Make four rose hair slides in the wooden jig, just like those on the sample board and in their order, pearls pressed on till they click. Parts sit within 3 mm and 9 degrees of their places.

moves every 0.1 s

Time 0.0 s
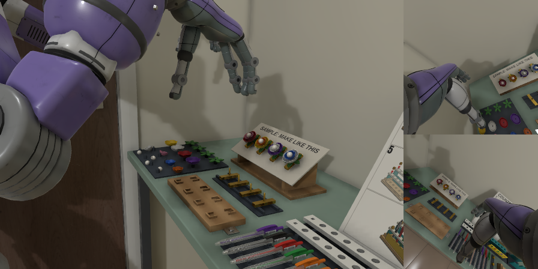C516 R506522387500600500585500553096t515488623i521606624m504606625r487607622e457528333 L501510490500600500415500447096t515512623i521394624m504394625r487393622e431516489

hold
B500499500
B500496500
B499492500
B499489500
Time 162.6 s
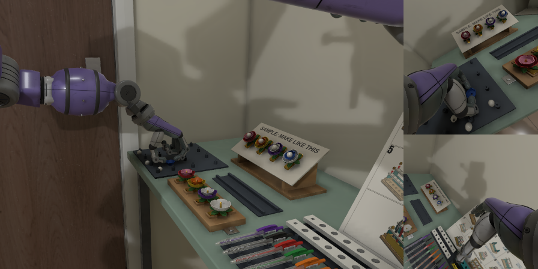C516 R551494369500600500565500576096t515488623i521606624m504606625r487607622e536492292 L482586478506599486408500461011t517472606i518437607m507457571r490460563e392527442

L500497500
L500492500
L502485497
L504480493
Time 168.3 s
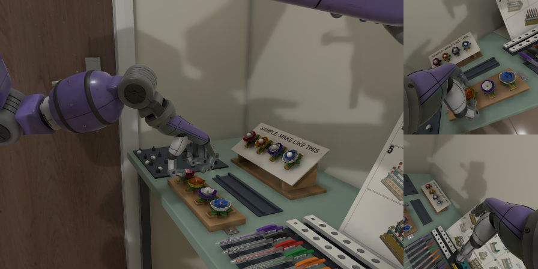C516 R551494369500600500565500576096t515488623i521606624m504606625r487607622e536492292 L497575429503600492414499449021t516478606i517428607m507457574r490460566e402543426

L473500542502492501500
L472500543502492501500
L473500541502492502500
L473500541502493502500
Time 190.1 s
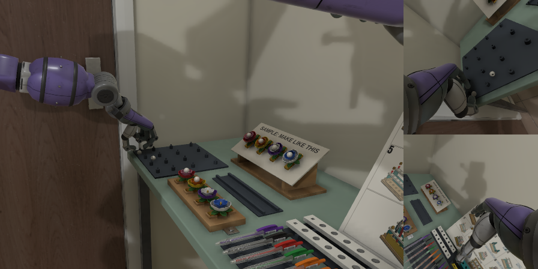C516 R551494369500600500565500576096t515488623i521606624m504606625r487607622e536492292 L457585500487597518420500440011t518472606i518434608m507457574r490460566e379518444

L500507501
L499506500
L500504500
hold
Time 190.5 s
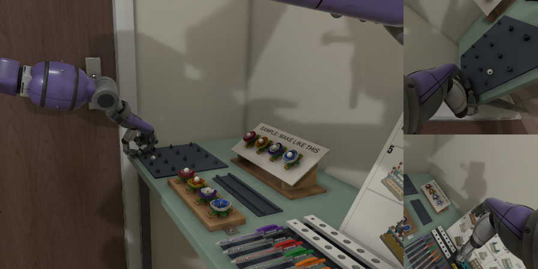C516 R551494369500600500565500576096t515488623i521606624m504606625r487607622e536492292 L457587500487597518420500440011t518472606i518434608m507457574r490460566e380520444

hold
hold
Lt500495500i500505500
hold
Li501505500
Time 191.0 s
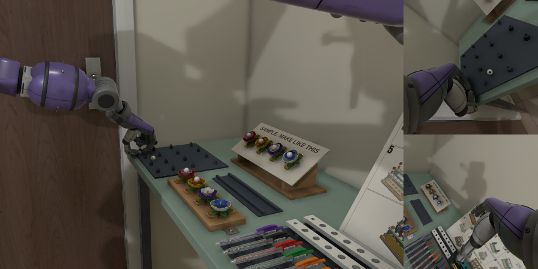C516 R551494369500600500565500576096t515488623i521606624m504606625r487607622e536492292 L457587500487597518420500440005t518468606i518439608m507457574r490460566e380520444

Lt500498500i501505500
Li501505500
Lt500498500i500505500
Lt500501499i500501499
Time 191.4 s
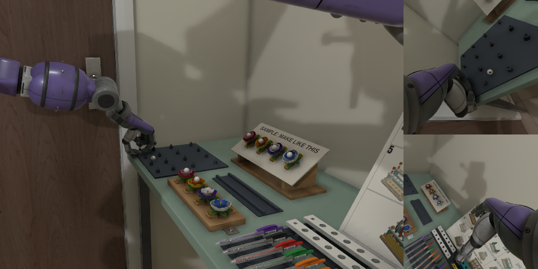C516 R551494369500600500565500576096t515488623i521606624m504606625r487607622e536492292 L457587500487597518420500440002t517467607i519443609m507457574r490460566e380520444

Lt500498498i500502498m500500498r500500498
Lm500500497r500500497
Lt501496499i501504499m500500497r500500497
Lm500500497r500500497
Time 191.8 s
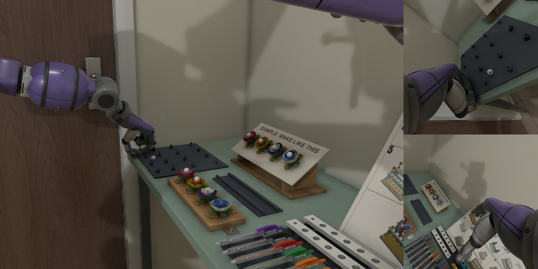C516 R551494369500600500565500576096t515488623i521606624m504606625r487607622e536492292 L457587500487597518420500440001t518466606i519443608m507457571r490460563e380520444

Li501504498m500500497r500500497
L500500500m500500497r500500497
L500498500t500496498m500500497r500499497
L500495500
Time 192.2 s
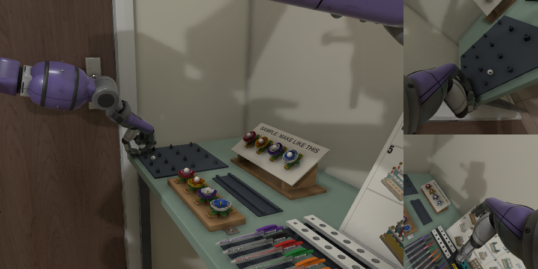C516 R551494369500600500565500576096t515488623i521606624m504606625r487607622e536492292 L457587500487597518420500440001t518466606i519444608m507457567r490459559e380520444

L500491500m500500497
L500490499m500499498r500499499
L500492500
L500495501
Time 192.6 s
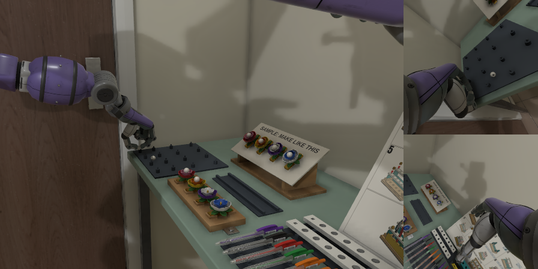C516 R551494369500600500565500576096t515488623i521606624m504606625r487607622e536492292 L457583500487597518420500440001t517466606i519444608m507456565r490458558e379518444

hold
hold
hold
L501495498
L502489496e498492504
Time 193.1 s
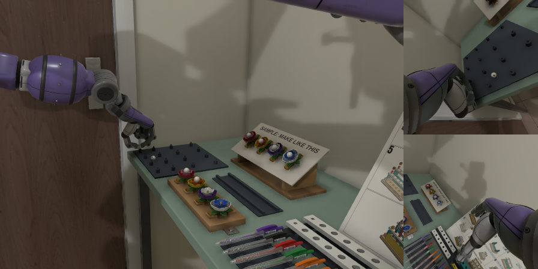C516 R551494369500600500565500576096t515488623i521606624m504606625r487607622e536492292 L457582500487597518420500440001t517466606i519444608m507456565r490458557e379517445

L506486490
L511485483
L517487473
L521490466
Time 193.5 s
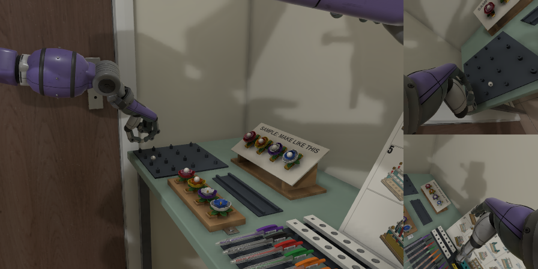C516 R551494369500600500565500576096t515488623i521606624m504606625r487607622e536492292 L462576492487597518420500440001t517466606i519444608m507456565r490458557e378516445

L524495460
L527498458
L527499457
L527499458
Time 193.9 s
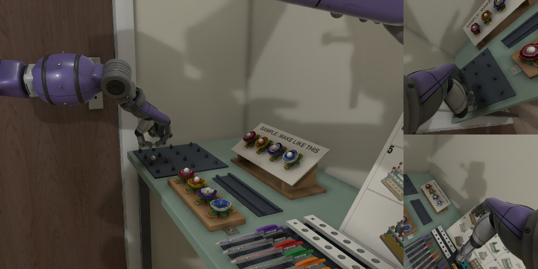C516 R551494369500600500565500576096t515488623i521606624m504606625r487607622e536492292 L472575475487597518420500440001t517466606i519444608m507456565r490458557e384525441

L527500457
L527501457
L526501458
L527500457
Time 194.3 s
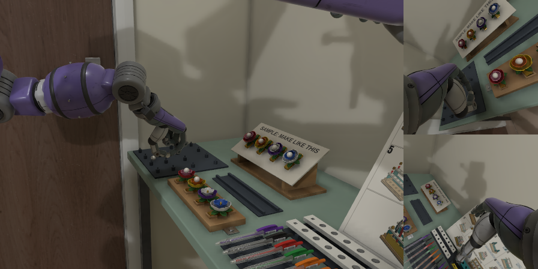C516 R551494369500600500565500576096t515488623i521606624m504606625r487607622e536492292 L484575456487597518420500440001t517466606i519444608m507456565r490458557e395535435

L527500456e532518485
L527500457
L527500457
L526500458
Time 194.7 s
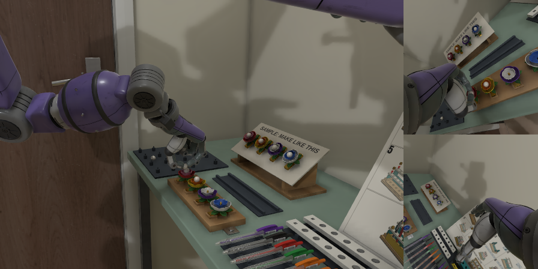C516 R551494369500600500565500576096t515488623i521606624m504606625r487607622e536492292 L495575437487597518420500440001t517466606i519444608m507456565r490458557e409543427

L524501462
L521502466
L517502472
L513503479
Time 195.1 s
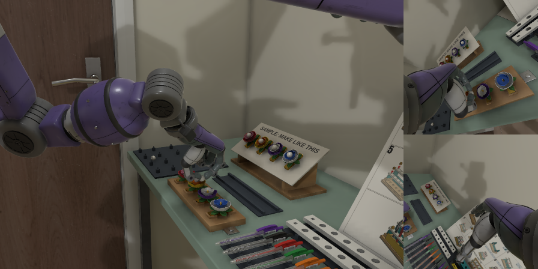C516 R551494369500600500565500576096t515488623i521606624m504606625r487607622e536492292 L504575423486597518420500440001t517466606i519444608m507456565r490458557e420546418

L508504487
L503506495
hold
hold
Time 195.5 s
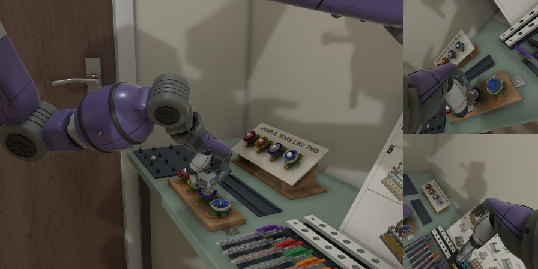C516 R551494369500600500565500576096t515488623i521606624m504606625r487607622e536492292 L506577419487597518420500440001t517466606i519444608m507456565r490458557e422547416

hold
L500501500
hold
L500502501e500498503
L500503501t502496498i500504499m500500499
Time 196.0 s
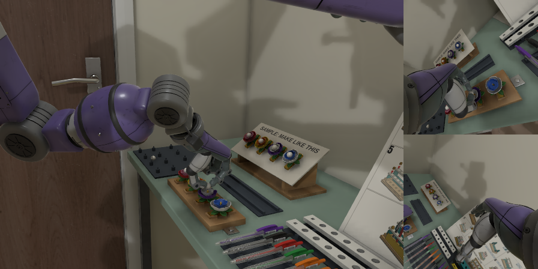C516 R551494369500600500565500576096t515488623i521606624m504606625r487607622e536492292 L506577419486597518420500440001t517466606i519444608m507456565r490458557e422547416

L500504501
L500504499
L500503500
L500502500
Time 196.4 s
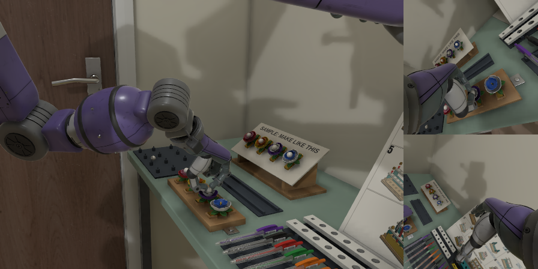C516 R551494369500600500565500576096t515488623i521606624m504606625r487607622e536492292 L506579419487597518420500440001t519466606i519444608m507456564r490458557e422547416

L500502500t500496499m500500501
L500502500t500497499m500500502r500500501
Lm500500503r500501502
L500502500
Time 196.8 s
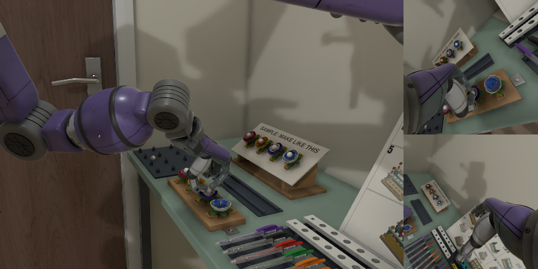C516 R551494369500600500565500576096t515488623i521606624m504606625r487607622e536492292 L506579419487597518420500440001t519466607i519444608m507456566r490458558e422547416

Lt500496498
hold
Lt500495498i501504498m500500499
L500498499r500499499
L500495499m500500498r500499498
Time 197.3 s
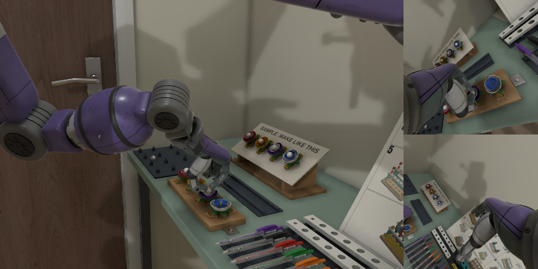C516 R551494369500600500565500576096t515488623i521606624m504606625r487607622e536492292 L506579419487597518420500440001t519466607i519444608m507456566r490458559e422547416

L500493500t500496498
L500493500t499497498i500503499m499500500r500500501
L500496500t500497498m500500502
Lr500501502
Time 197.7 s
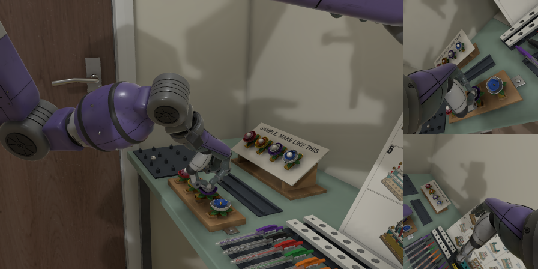C516 R551494369500600500565500576096t515488623i521606624m504606625r487607622e536492292 L506577419487597518420500440001t518465606i518444609m506456566r490458559e422547416

Lm500500502
hold
hold
L500500501
L499501501
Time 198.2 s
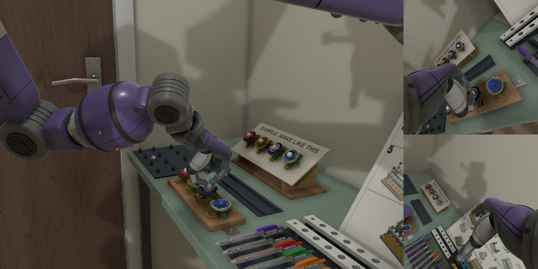C516 R551494369500600500565500576096t515488623i521606624m504606625r487607622e536492292 L506577419487597518420500440001t518465606i518444609m506456568r490459560e422547416

L499502502
L499503501
L499504500
L500504500
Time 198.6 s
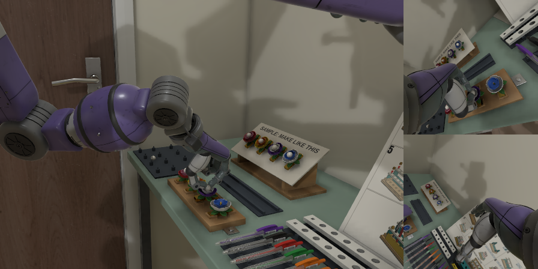C516 R551494369500600500565500576096t515488623i521606624m504606625r487607622e536492292 L506578420487597518420500440001t518466606i518444609m506456568r490459560e422547416

L500503500
L500503500
L500504500
Lt500497499i501504498
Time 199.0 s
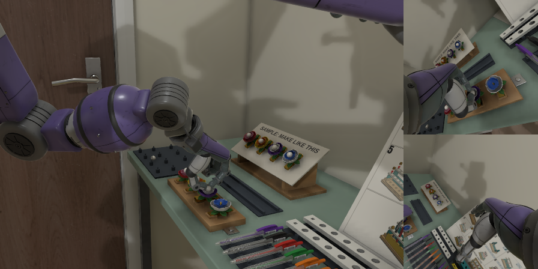C516 R551494369500600500565500576096t515488623i521606624m504606625r487607622e536492292 L506578420487597518420500440001t518466606i519444608m506456568r490459560e421547416

hold
Lt500496499m500500499r500499499
Li501505498m500500498
Lr500499498
Lm500500498
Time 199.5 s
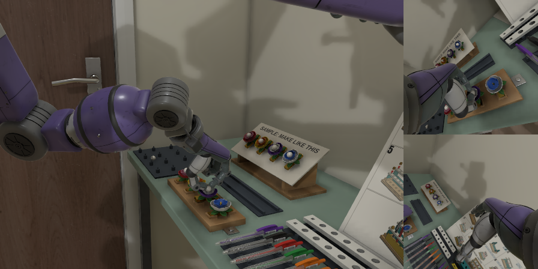C516 R551494369500600500565500576096t515488623i521606624m504606625r487607622e536492292 L506578420487597518420500440001t518466606i519444608m506456566r490458558e421547416

L499501500
L499499500
L499497500
L500495500i500504498
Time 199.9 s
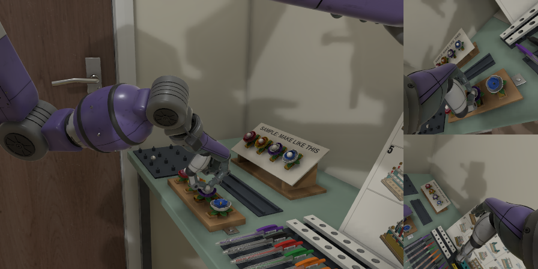C516 R551494369500600500565500576096t515488623i521606624m504606625r487607622e536492292 L506577420487597518420500440001t518466607i519445608m506456565r490458558e421547416

Lt500496498i500503498m500500501
Lr500501501
Lm500500502
Lr500501502
Lm500500502
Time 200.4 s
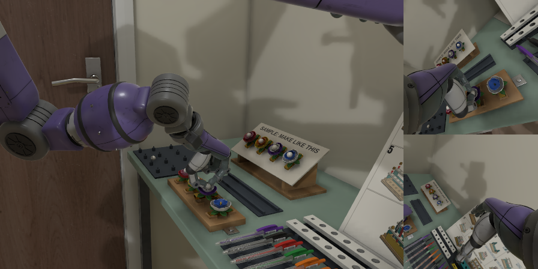C516 R551494369500600500565500576096t515488623i521606624m504606625r487607622e536492292 L506577420487597518420500440001t518466607i519445608m506456567r490459559e422547416

L500500501497499499500
L500500501495499497500
L499500501493498496500
L499500501492498495500
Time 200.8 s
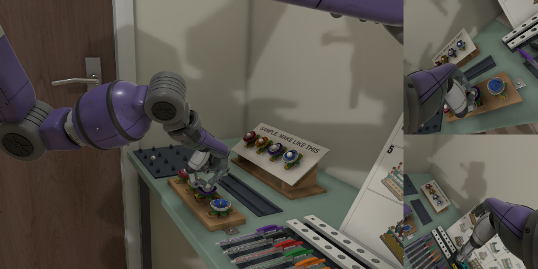C516 R551494369500600500565500576096t515488623i521606624m504606625r487607622e536492292 L506577420491599510421498439001t518466607i519445608m506456567r490459560e420547416

L500501502492498495500
L500502501493498496500
L500502501494498497500
L499502501496499498500
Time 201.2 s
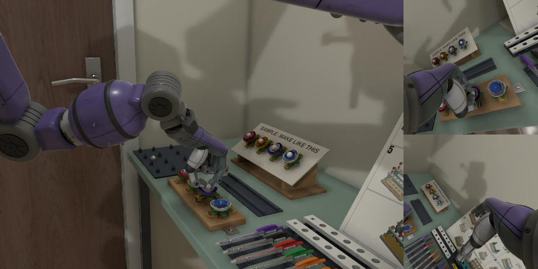C516 R551494369500600500565500576096t515488623i521606624m504606625r487607622e536492292 L506578420496600500423497437001t518466607i519445608m506456567r490459560e417548416

hold
L500500500500500499500
hold
hold
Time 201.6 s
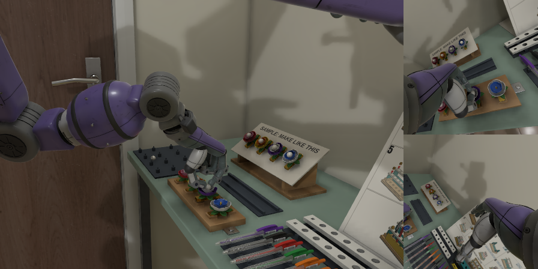C516 R551494369500600500565500576096t515488623i521606624m504606625r487607622e536492292 L506578420497600499423497437001t518466607i519445608m506456567r490459560e416548416

L500500500499499499500
hold
L501500500499499499500
hold
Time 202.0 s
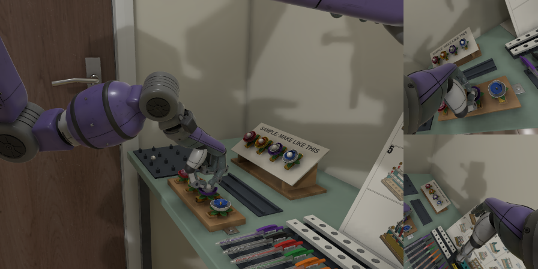C516 R551494369500600500565500576096t515488623i521606624m504606625r487607622e536492292 L506578420498600498423497436001t518466607i519445608m506456567r490459560e416548416

L500501500
L500502500
L500503500
hold
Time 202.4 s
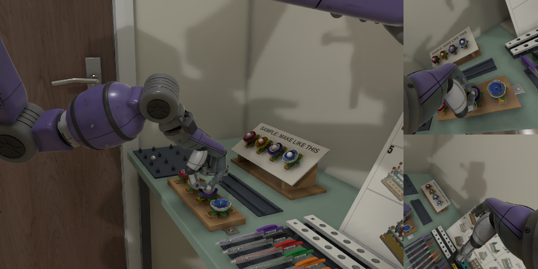C516 R551494369500600500565500576096t515488623i521606624m504606625r487607622e536492292 L507579420498600498423497436001t518466607i519445608m506456567r490459560e416548416

L500502499
L500502500
L499502500
Le498499504
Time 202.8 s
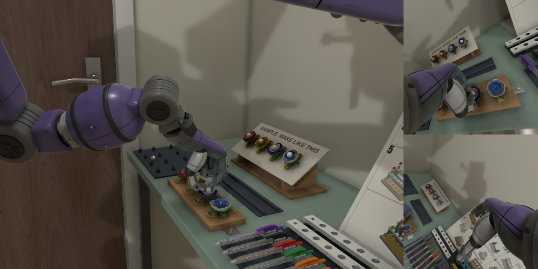C516 R551494369500600500565500576096t515488623i521606624m504606625r487607622e536492292 L506579420498600498423497436001t518466607i519445608m506456567r490459560e415548416

hold
hold
hold
Lt500498499i500501500
Lt500499500i500501500
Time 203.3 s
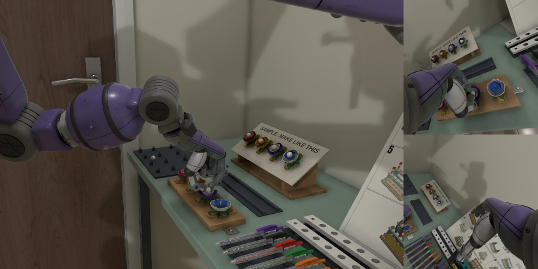C516 R551494369500600500565500576096t515488623i521606624m504606625r487607622e536492292 L506579420498600498423497436001t518466607i519445608m506456567r490459560e415548417

Lt500501500i500499500
Lt500502500i500498500
Lt500503500i500497500
Lt500507500i499491499m500500502r500501503
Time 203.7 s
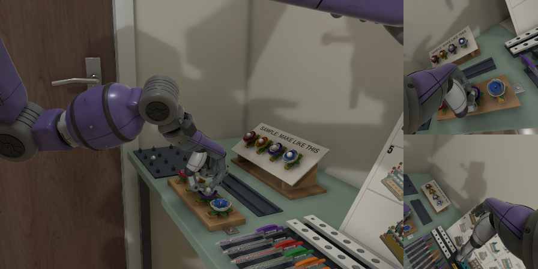C516 R551494369500600500565500576096t515488623i521606624m504606625r487607622e536492292 L506579420498600498423497436004t518468607i519443608m506456568r490459560e415548417

Lt500505500r500501504
Lt500502500m500500505r500501504
Lm500500505r500500503
hold
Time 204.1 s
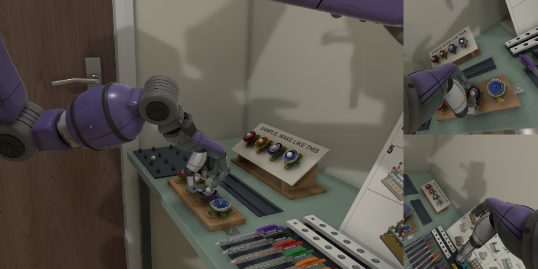C516 R551494369500600500565500576096t515488623i521606624m504606625r487607622e536492292 L506579420498600498423497436012t518472607i518435607m506456573r490460565e415548417

L500497500
L500492501r500500501
L498488505500497501500t500500499
L494489512501493502500
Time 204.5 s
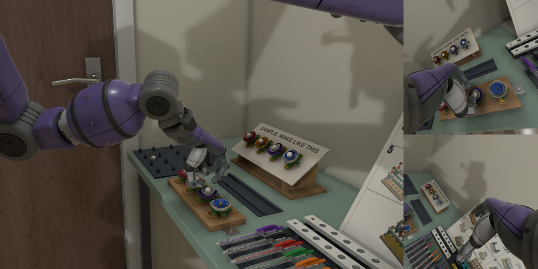C516 R551494369500600500565500576096t515488623i521606624m504606625r487607622e536492292 L506576420498600498424497435011t518472607i518435607m506456574r490460566e416547417

L490491520501489504500
L487495525501486505500
L485496528501484506500
L484498529502483506500
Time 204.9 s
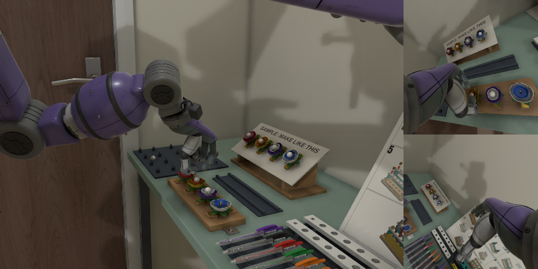C516 R551494369500600500565500576096t515488623i521606624m504606625r487607622e536492292 L500574431492600498439493421011t518472606i518435607m506456574r490460566e417547418

L484499530502483506500
L484500532502483507500
L484500532502482507500e507494509
L484500532502482507500
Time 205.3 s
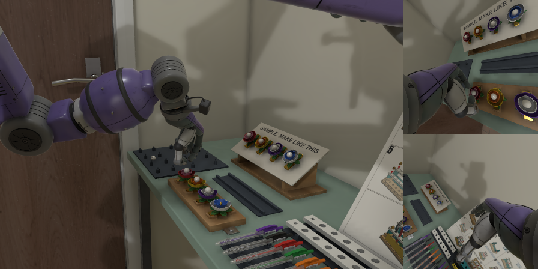C516 R551494369500600500565500576096t515488623i521606624m504606625r487607622e536492292 L494573442484599497459491409011t518472606i518435607m506456574r490460566e420545421

L484500532502483506500
L483501531502483506500
L483500532502483507500
L483500532502482507500
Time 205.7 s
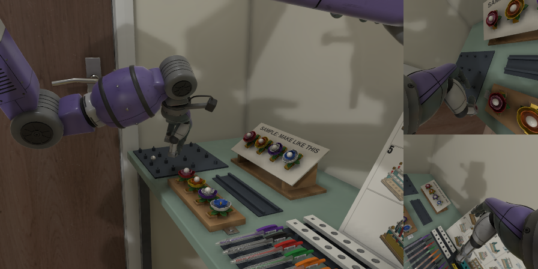C516 R551494369500600500565500576096t515488623i521606624m504606625r487607622e536492292 L486573458475597494488491401011t518472606i518435607m506456574r490460566e423543424

L484500531502483506500
L484500532502483506500
L483501532502483507500
L484502531502483507500
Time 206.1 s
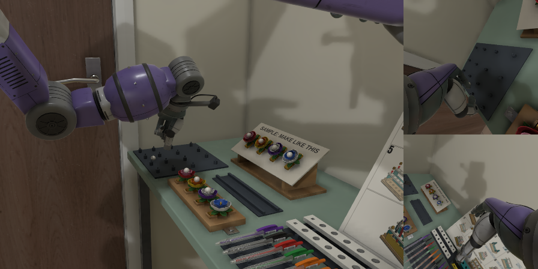C516 R551494369500600500565500576096t515488623i521606624m504606625r487607622e536492292 L478574471468594489515494401011t518472606i518435607m506456574r490460566e427539428

L484504530502483506500
L485506528502485505500
L487510524502487505500
L490514520501489504500
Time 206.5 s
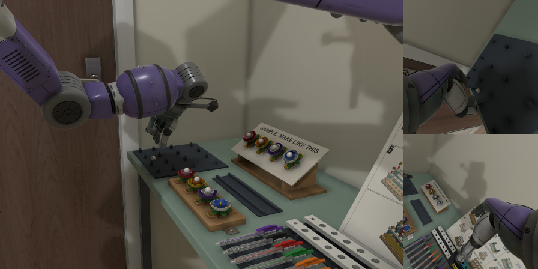C516 R551494369500600500565500576096t515488623i521606624m504606625r487607622e536492292 L472576483463591483538498408011t518472606i518435607m506456574r490460566e433534432

L494515513501493503500
L497513506501497501500
L499508502501499500500
L500504500
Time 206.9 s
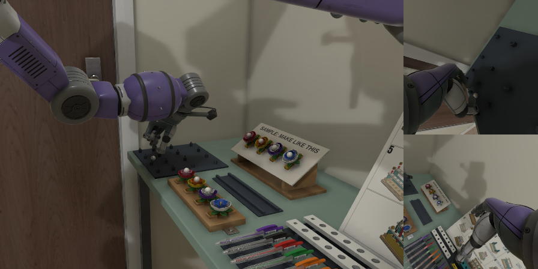C516 R551494369500600500565500576096t515488623i521606624m504606625r487607622e536492292 L470581487462591481545500411011t518472606i518435607m506456574r490460566e436533432

hold
hold
hold
L499502499
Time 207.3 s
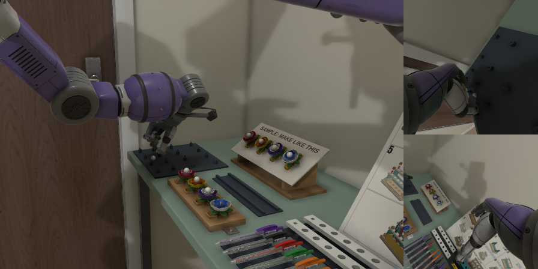C516 R551494369500600500565500576096t515488623i521606624m504606625r487607622e536492292 L470582487462591481544500410011t518472606i518435607m506456574r490460566e436533432

L498505499
L497507499
L497507499
L498507498
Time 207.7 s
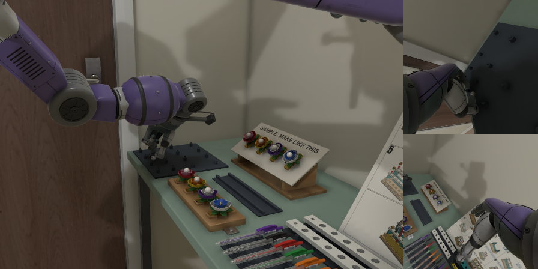C516 R551494369500600500565500576096t515488623i521606624m504606625r487607622e536492292 L469585486462591481545500410011t518472606i518435607m506456574r490460566e435534432

L498506498
L498505499
L498504500
hold
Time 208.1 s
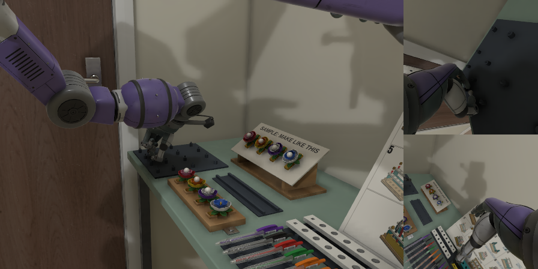C516 R551494369500600500565500576096t515488623i521606624m504606625r487607622e536492292 L468587486462591481544500410011t518472606i518435607m506456574r490460566e435534431

hold
hold
Lt500495500i501505500
hold
Li500505500
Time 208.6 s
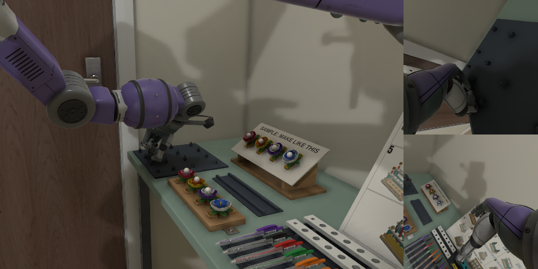C516 R551494369500600500565500576096t515488623i521606624m504606625r487607622e536492292 L468587486462591481544500410005t518468606i518439608m506456574r490460566e435534431

Li500505500
Lt500499500i500505500
Lt500498500i501505500
Lt500497500i501505500
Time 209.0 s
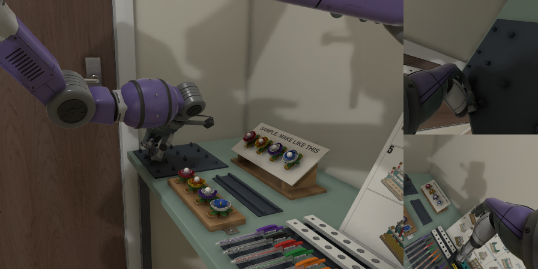C516 R551494369500600500565500576096t515488623i521606624m504606625r487607622e536492292 L468587486462591481544500410002t518466607i519443608m506456574r490460566e435534431

Lt500500499i500501499
Lt500497498i500503497m500500498r500500497
Lm500500497
Lt501496498i501504498m500500497r500500497
